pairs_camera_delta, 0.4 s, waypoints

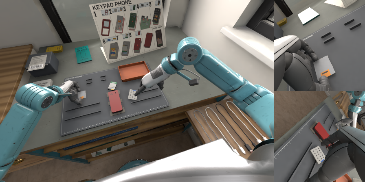R 53 -1 501, -5 43 90, -96 23 -16, 72, tips 15 -12 123, 16 106 124, 6 43 74. L -275 25 563, 25 47 85, 36 77 -53, 25, tips 17 -20 106, 17 -75 108, 6 -45 63. Base. Camera 479, 0 -58 -81

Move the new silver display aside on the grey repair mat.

R: position x=-26 y=+6 z=-5 grip=-8 thumb thumb_x=+0 thumb_y=+7 thumb_z=+2 index index_x=+0 index_y=-7 index_z=+2 middle middle_x=+0 middle_y=+0 middle_z=+1 | L: position x=+0 y=+0 z=+0 rotation rx=+0.0 ry=+0.1 rz=+0.0 grip=-15 thumb thumb_x=+0 thumb_y=-2 thumb_z=+0 index index_x=+0 index_y=+2 index_z=-1
